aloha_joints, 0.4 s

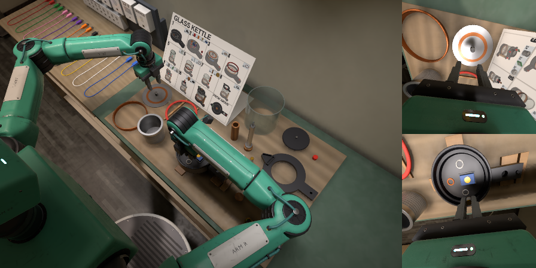R joints 78 23 -80 114 -98 100 -88, 465 -19 92, 0 0 -100, -3 -100 0, 13. L joints 92 53 -92 98 -89 89 -48, 608 311 111, -1 0 -100, 100 -4 -1, 38. Torso joints 558. Base. Camera 217 -350 916, 35 37 -86, 66 -75 -6
[1.604, 0.922, -1.606, 1.702, -1.550, 1.560, -0.831, 0.35, 1.363, 0.393, -1.391, 1.989, -1.710, 1.739, -1.542, 0.11, 0.558, 0.000, 0.000, 0.000]

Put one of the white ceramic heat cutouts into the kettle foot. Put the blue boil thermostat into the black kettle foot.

[1.564, 0.935, -1.617, 1.649, -1.581, 1.523, -0.896, 0.31, 1.320, 0.363, -1.438, 1.960, -1.778, 1.695, -1.541, 0.00, 0.558, 0.000, 0.000, 0.000]
